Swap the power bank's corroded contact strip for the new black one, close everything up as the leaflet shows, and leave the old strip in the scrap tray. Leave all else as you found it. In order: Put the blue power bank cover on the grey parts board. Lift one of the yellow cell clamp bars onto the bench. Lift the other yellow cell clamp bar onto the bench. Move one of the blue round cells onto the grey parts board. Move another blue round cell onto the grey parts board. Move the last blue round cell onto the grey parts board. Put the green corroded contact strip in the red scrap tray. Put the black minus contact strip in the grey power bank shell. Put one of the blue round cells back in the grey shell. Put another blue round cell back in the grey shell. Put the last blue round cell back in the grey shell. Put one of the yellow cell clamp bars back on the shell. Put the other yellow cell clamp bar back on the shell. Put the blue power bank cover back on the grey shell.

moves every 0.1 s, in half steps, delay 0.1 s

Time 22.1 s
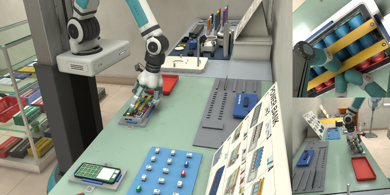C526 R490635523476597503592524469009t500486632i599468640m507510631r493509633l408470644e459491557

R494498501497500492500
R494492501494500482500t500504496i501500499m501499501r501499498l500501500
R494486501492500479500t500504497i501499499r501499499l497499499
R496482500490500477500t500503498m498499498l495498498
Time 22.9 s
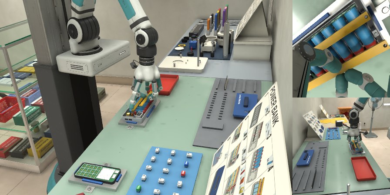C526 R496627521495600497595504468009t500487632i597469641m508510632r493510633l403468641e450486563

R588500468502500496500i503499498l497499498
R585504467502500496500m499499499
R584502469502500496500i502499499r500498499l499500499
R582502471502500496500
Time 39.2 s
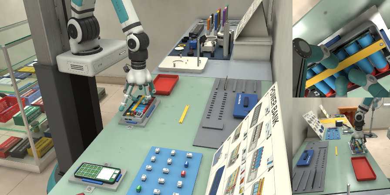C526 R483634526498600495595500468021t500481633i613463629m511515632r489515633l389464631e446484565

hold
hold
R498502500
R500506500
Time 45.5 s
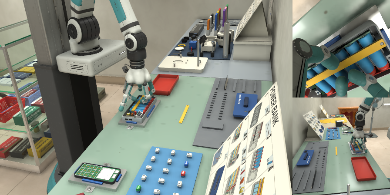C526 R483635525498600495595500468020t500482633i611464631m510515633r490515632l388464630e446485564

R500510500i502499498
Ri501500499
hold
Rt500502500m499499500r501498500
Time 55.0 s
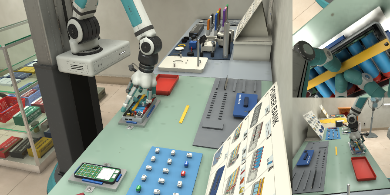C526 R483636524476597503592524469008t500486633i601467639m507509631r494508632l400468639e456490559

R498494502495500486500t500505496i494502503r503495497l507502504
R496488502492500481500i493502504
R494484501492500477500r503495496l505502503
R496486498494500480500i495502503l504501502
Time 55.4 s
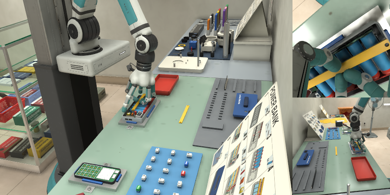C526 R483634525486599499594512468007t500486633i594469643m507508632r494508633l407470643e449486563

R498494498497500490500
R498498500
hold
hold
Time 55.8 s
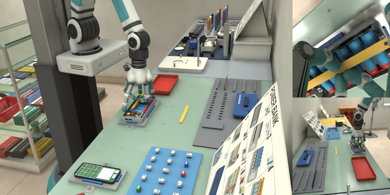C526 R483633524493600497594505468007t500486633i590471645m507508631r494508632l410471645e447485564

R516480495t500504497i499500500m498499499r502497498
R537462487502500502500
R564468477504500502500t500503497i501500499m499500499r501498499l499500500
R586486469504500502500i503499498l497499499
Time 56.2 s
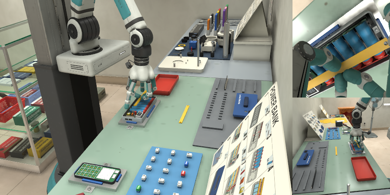C526 R489628522493600498594506468007t500486633i589471645m507508631r494508632l410471645e448485564

R595498466504500504500i505499498l496499498
R594504468504500504500t500503498i506498497m499500500l495499497
R584520471504500502500i505498497l495499497
R568538476504500500500i504498498r501499500l495498497
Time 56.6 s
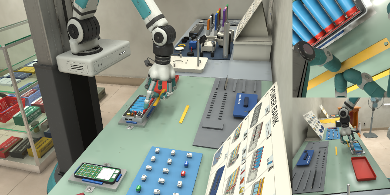C526 R512629515489599501594511468007t500486633i595469642m507508631r494508632l405469642e462493556

R541550485504500500500i504499498
R513554493502500500500i503499498l497499498
R500546498t500502498i502500499
R498532500500500500500
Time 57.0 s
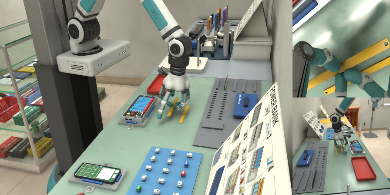C526 R518639513488599503594512468008t500486633i599468640m507509632r494508633l401468640e471501550

R498518502i502499499l498499499
R498510500
R496504500
Rr500498499
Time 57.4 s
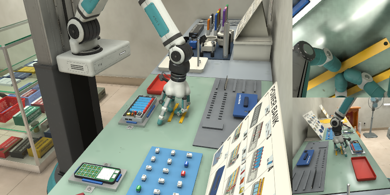C526 R518643513488599504594512468008t500486633i601467639m507509632r494508633l399467639e472503549

R496500500t500501500m499500500r500499500
Rt500499500m500501500r500501500
Rm501501500
Rt500499500r499501500
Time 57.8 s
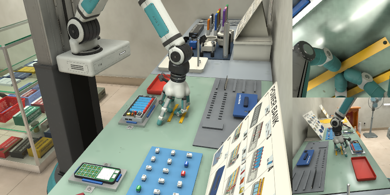C526 R518643513488599504594512468009t500485633i602467638m508509632r494508633l399467639e472503549

Rt500498500m501501500r499502500
Rt500496500m502503500r498503500
Ri499500501m502504500r497505501
Rt500498500r497505501l501501500
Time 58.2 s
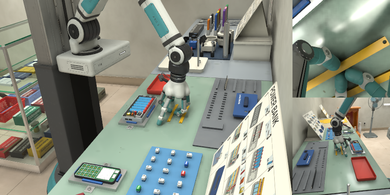C526 R517643513488599504594512468015t500482633i602467638m510512632r492511632l399467639e472503549

Rr497504501
Ri501500499
Ri500500499
Ri501500499
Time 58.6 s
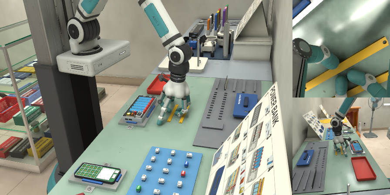C526 R517643513488599504594512468019t500481633i602467639m510513632r490513632l400468638e472503549

Ri498501501
R498500500
Ri498500501m501500500
R498494500i499500501r499501502
R498484500i498500501
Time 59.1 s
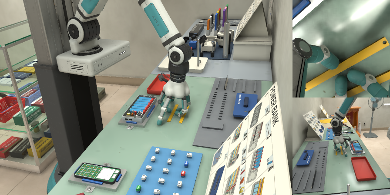C526 R517643513488599504594512468019t500481633i601467638m511513632r490514633l400468638e472503550

R498472500i501500499m500501500r499500501l498499499
R496462500i507498495r499501499l494498496
R486456503502492498500i510497493r500501499l493497495
R474454506502484498500i509497493r500501499l492497494
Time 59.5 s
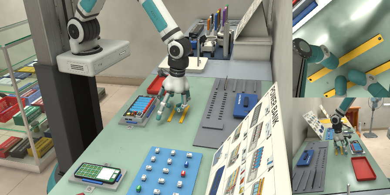C526 R515634513489599504595512472021t500481633i608465634m511514632r489515633l394466635e468498552

R468452505502478498500i506498495l493497494
R468450503502472498500i503499497
R468450505502472498500i503499497l497499497
R468454507502474498500m500501501
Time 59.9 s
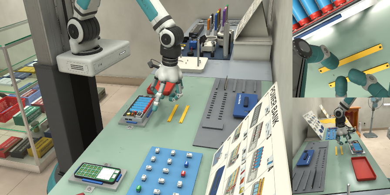C526 R510625514490599503599510490021t500481633i611464631m511514632r489515633l388463630e459491558

R480472504500484498500i503499497
hold
R498500500
hold
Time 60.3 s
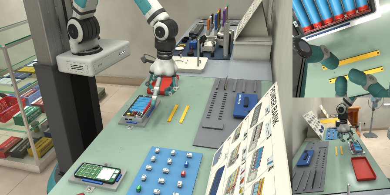C526 R507622515491600502600509497021t500481633i612464630m511515633r489515633l388463629e455489560

hold
Rt500492506i498501501m505507506r495507506l503501503
Rt500474515i489503508m518525516r482525516l512504510
Rt500449516i480506513m533545516r468545516l521507515
Rt500440508i479507512m534547508r466547508l523508514
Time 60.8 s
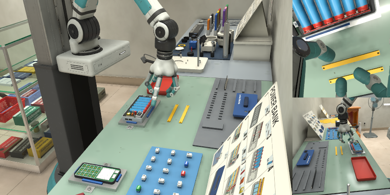C526 R507622515491600502600509497094t500446650i595469643m533545650r468545650l401468640e455489560

Rt500455499m526535499r475535499l517506509
Rt500475496m515520496r485520496
Rm507509497
hold
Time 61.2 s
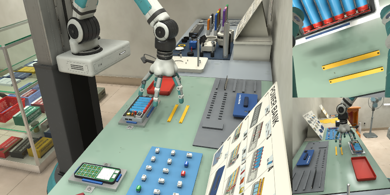C526 R507622515491600502600509497158t500410647i586472647m552572647r448572647l413472646e455489560

hold
hold
R482500504502488498500t500503500i498500500m499499500r501498500l503501501
R468504507502476498500t500507500i495502500m497496500r503495500l506502501
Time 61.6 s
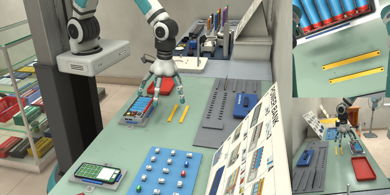C526 R505622515492600502600508503158t500411647i585473647m552572647r447572647l415472646e454489560

R466504507502468496500t500510500i492502500m495493500r505493500l509503500
R472504506502464496500t500511500i490503500m494492500r506492500l510503500
R476504506502464496500t500509500i490503500m494491500r506492500l510503500
R476504506502462496500t500506500i490503500m493491500r506492500l510503500
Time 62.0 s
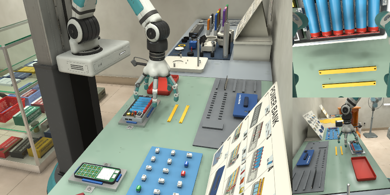C526 R500623516494600502596506526139t500423647i574476647m546563647r454563647l426476647e451487562

R474504504502462496500t500505500i490503500m493491500r506492500l511503500
R474504506502464496500t500505500i489504500m493491500r506492500l511503500
R474502506502464496500t500506500i489504500m493491500r506492500l511503500
R476502504502462496500t500507500i489504500m493491500r506492500l511504500
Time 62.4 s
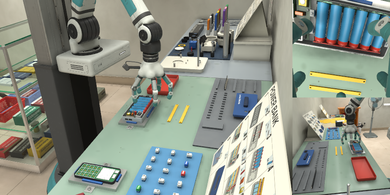C526 R494624518497600502583501556116t500431647i560480647m537551647r461553647l440480647e448485563

R476502504502462496500t500508500i490503500m493491500r506491500l511504500
R474502504504464496500t500508500i489503500m493491500r507491500l511504500
R474502504504464496500t500508500i489504500m493490500r507491500l511504500
R476502504502462496500t500508500i489504500m493490500r507491500l511504500
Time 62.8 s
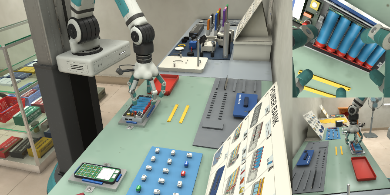C526 R489625519500600503563498578092t500440647i548484647m529540647r469543647l452485647e445484563

R476504502502462496500t500508500i489504500m493490500r507491500l511504500
R476508502502464496500t500509500i495502500m497495500r507490500l505502500
R480512502502464496500t500510500i494502500m497495500r503495500l505502500
R484516503502466498500t500511500i496501500r503496500l503501500
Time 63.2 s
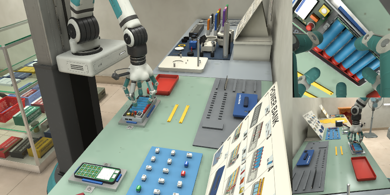C526 R485627519502600505538495592071t500452647i540487647m524533647r475533647l460488647e443484563

R490510503500478498500i499500500m499499500l501500500
Rt500509498i487504496m492489496r509488496l514504496
R500498500500500500500t500502500i499500500m499500500r501499500l501500500
Rt500501500i499500500m499500500r500500499l501500500
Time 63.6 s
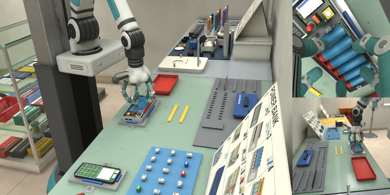C526 R484628519502600505532495595056t500460646i533489646m520528646r480528646l467489646e443484562

R498500500t500501500i505498501m503505501r497505501l495498501
R498508500t500502500
R498514502
R498514504
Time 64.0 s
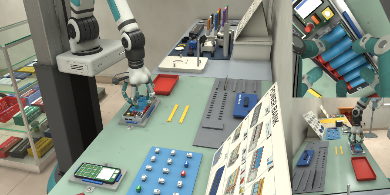C526 R484630519502600505532495594061t500461646i537488646m522531646r478531646l463488646e444485561

R496512502
R496508500
R498506500
R500506502
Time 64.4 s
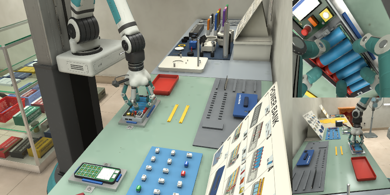C526 R484632519502600505533495594062t500461646i537488646m522532646r478531646l463488646e445486560

R500506502i500500501m500499500r500499500l501500500
Ri497501501m498496500r502496500l504502500
R498506500t500501500i494502501m496493500r504493500l507503500
Rt500501500i491503500m494491500r506491500l510503500
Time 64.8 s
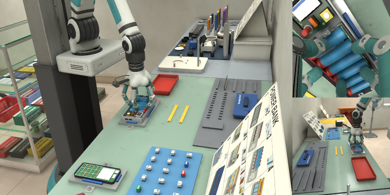C526 R484632519501600504533495594056t500461646i534489647m520528646r480527646l465489647e446486560

R498504498t500500501i499500500m493491500r507491500l499499500
R498504500t500499500i500500499m493491500r507491500
R498504502i500499499m493491500r507491500
Rt500501500i499500500m495493500r505493500l502500500
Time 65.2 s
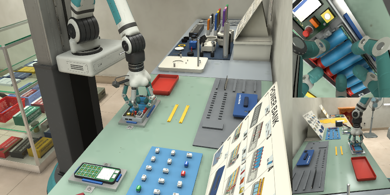C526 R484633519502600505532495594041t500460646i535489646m514519647r487518647l464489646e446486560

R498502502t500507499i491502498m497496497r503496497l509502498
Rt500509498i489503497m498497496r503496495l511503497
Rt500508498i490503497m499499497r502498496l510503497
Ri489502496m499499498r501499498l511502496
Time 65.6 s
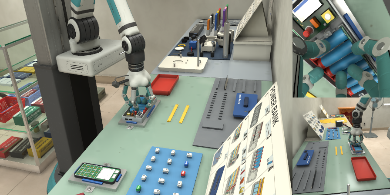C526 R484632519502600504533495594031t500462646i534491647m510514643r491513643l465491647e446486560

Rt500508498i488502496m499499499r501499499l512502496
Rt500508497i486503495m498498498r501498498l514502495
Rt500509497i485503495m498497498r502497498l515503495
R501500506t500510497i484503494m498497498r502497498l516503494
Rt500510496i483503493m498497498r502497498l517503493
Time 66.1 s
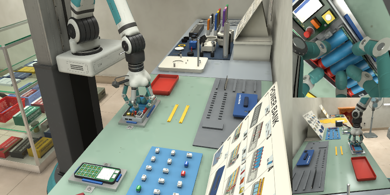C526 R484632519501600504533495594026t500464646i534491647m508511641r492511641l465491647e446486560

Rt500511496i481504493m498497498r502497498l518504493
Rt500512496i480504492m498497498r502497498l520504492
Rt500512496i479504491m497497498r503497498l521504492
Rt500512496i478504491m497497498r503497498l522504491
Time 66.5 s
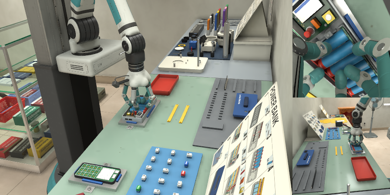C526 R484632519501600504533496594022t500465645i535492647m507509640r493508639l465492647e446486560

Rt500513495i476505489m497496497r503497497l523504490
Rt500513495i475505489m496496497r504496497l524504489
Rt500514495i474505488m496496497l525505489
Rt500514495i473505488m495497497r505497497l526505488
